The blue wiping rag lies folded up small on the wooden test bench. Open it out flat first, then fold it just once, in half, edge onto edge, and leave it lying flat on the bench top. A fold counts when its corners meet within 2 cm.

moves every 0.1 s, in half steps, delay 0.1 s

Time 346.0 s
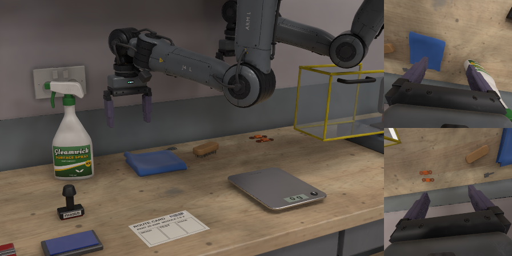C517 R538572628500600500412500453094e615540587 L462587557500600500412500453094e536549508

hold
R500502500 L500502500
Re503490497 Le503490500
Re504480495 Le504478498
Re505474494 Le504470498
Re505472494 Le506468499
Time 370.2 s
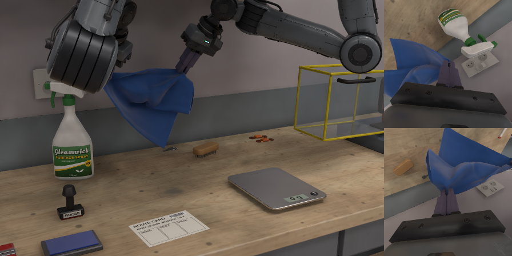C517 R496555579446582520423462449005e608536543 L448555550474582551413457525003e462524436

hold
hold
hold
hold
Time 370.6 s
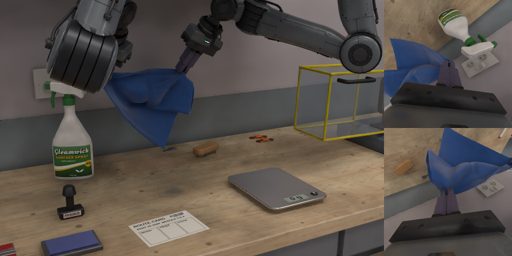C517 R496555579446582520423462449005e608536543 L448555550474582551413457525003e462524436

hold
hold
hold
hold
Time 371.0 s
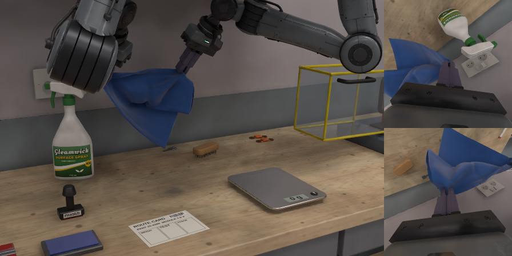C517 R496555579446582520423462449005e608536543 L448555550474582551413457525003e462524436

R510520485497498497500 L513520487498502499500
R520540472495496493500 L524540473497502497500e404426453
R525552463495496493500 L525550461495502496500
R532558461495496491500e543486533 L531560459497502495500
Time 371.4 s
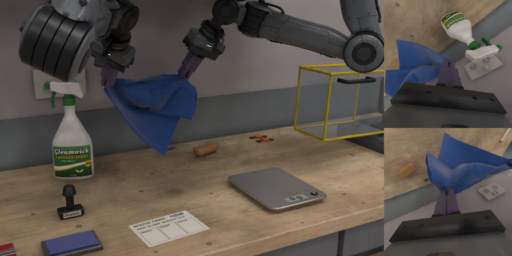C517 R498559576448583518423463448005e611535542 L451559547475583550413458526003e451517431

R534564458493494489500e534488518 L536566457495502493500
R527568460492494488500e518492497 L529568459494502495500
R519572474493494486500e500500487 L526572475492500494500
R504576498497494482500e476508488 L515576494492498494500
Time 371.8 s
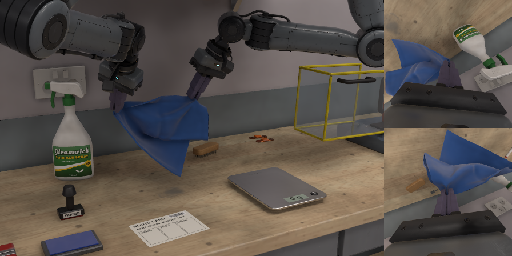C517 R504573567454588512422467447005e619533547 L458573538479586547412463529003e445509426

R493580518499494479500e455516494 L505578509494496492500
R487580525499494479500 L499578517494496492500
R486580530499494479500 L498576522491496492500
R485574534499494479500 L498572524491496492500
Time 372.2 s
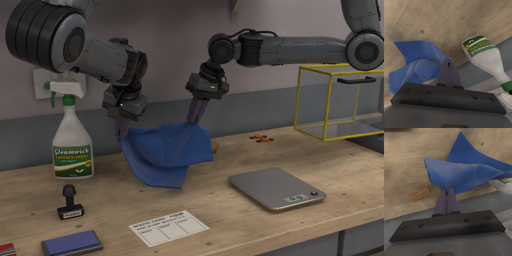C517 R504593570469595508420479444005e607536547 L459593539483590541409470528003e453519433

R482570537499494479500 L494566526492494491500
R480566538498492480500 L493560528492492491500
R478562539495492481500 L492554529491492492500
R480556540495492481500 L490550531491492492500
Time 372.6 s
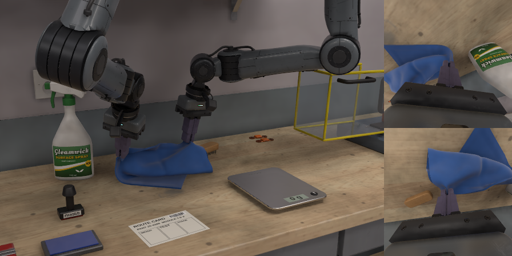C517 R500609578484599505421490440005e591538551 L458607545487593534406477525003e459527443

R481552536497494482500 L490544528491492492500
R485544531497494482500 L492536522492492494500
R488532524496496486514 L496528515494494495500
R493520515498498493505 L495518509495496496500
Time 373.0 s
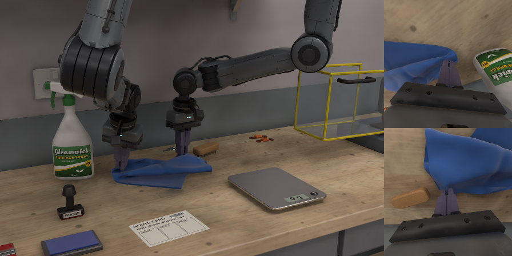C517 R496619585496600502423498436005e580538557 L456615551489595528404483521003e463531451

R499510507500500497514 L499508504
R502502504
R502500504500500500523 L500500500
R503496503
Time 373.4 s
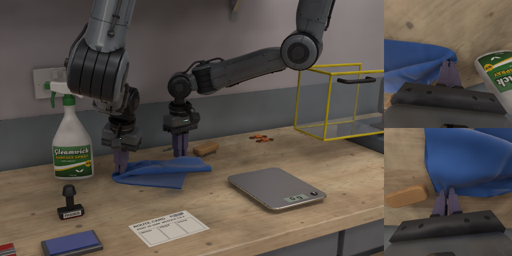C517 R495621587499600500423500436017e575537559 L456618552490596526403485520003e464533454

R503490503500500500519
R503478505
R502464510
R501452511
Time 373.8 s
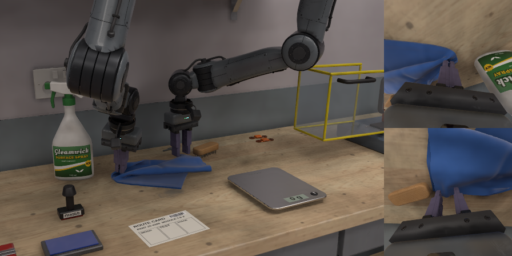C517 R496619588499600500423500436030e576537558 L456618552490596526403485520003e464533454

R500454510 L500500500500498500500
R502474504
R502492501
hold
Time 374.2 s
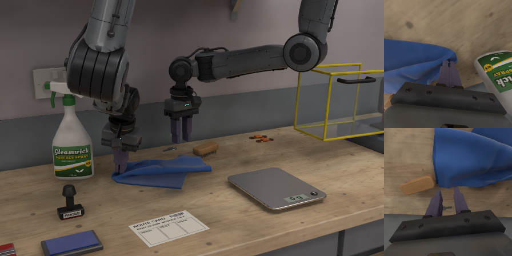C517 R496610590499600500423499436030e577537555 L456618552490596526403485519003e464533454

hold
R479514491501512498500
R463530482501522498500
R464534484500518500500
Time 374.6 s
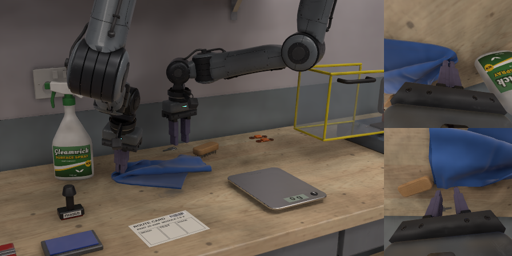C517 R492613588500600501418501442030e574537557 L456618552490596526403484519003e464533454

R478534489500512500500
R489536494
R494534498
R498522499
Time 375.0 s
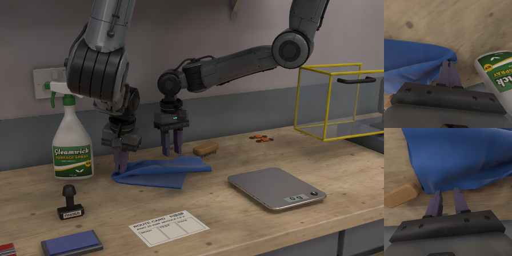C517 R489621587501600501415501447030e569536559 L456618552490596526403484519003e464533454

hold
hold
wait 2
R500502500
R500504500
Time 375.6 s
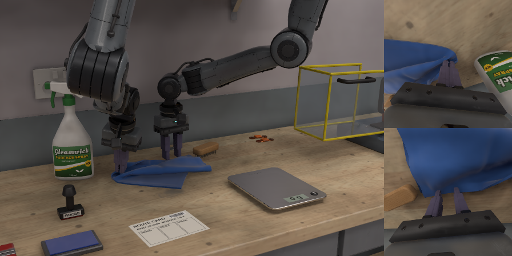C517 R489622587500600501415501447030e569535559 L456618552490596526403485519003e464533454

R500504500
hold
R500504500
R500504500
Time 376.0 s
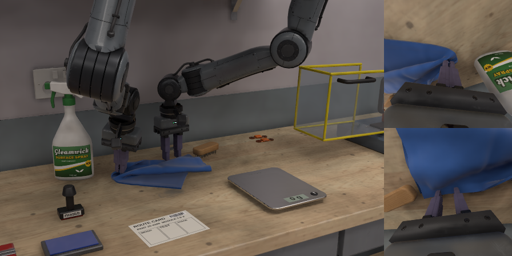C517 R489623587500600501415501447030e569535560 L456618552490596526403485519003e464533454

R500504500
R500504500
R500504500500500500490
R498504499500500500490
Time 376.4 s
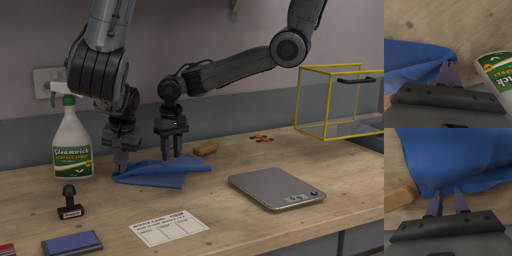C517 R489623587501600501415501447030e568535560 L456618552490596526403485519003e464533454

R497504497499500502490
R497502497499500502490
R498502496500500500490
R497504495500500500490
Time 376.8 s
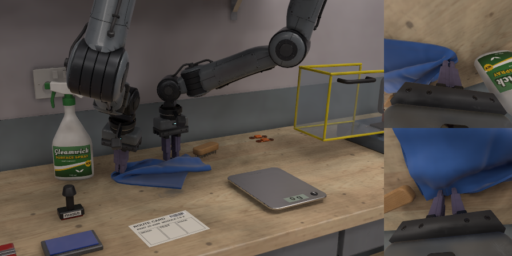C517 R488623587500600500415500447020e568535560 L456618552490596526403485519003e464533454

R495504496500500500493
R497504497500500500495
R497504497
R495504496
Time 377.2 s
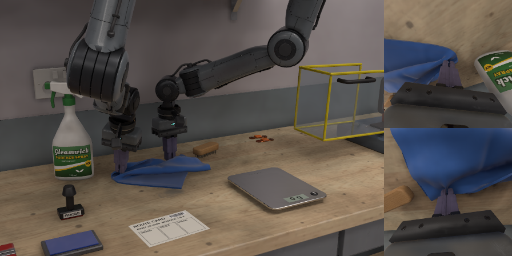C517 R488624586501600500415501447004e567535560 L456618552490596526403485519003e464533454

R495504496
hold
R500504497500500500490
hold
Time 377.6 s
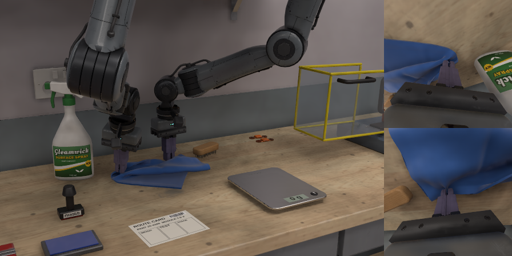C517 R487624586501600500415501447004e566535560 L456618552490596526403485519003e464533454

hold
R501466493502502510500 L497462497504504501500
R502430488504502517500 L493422496509506505500
R506418484504502517500 L492408494509506508500
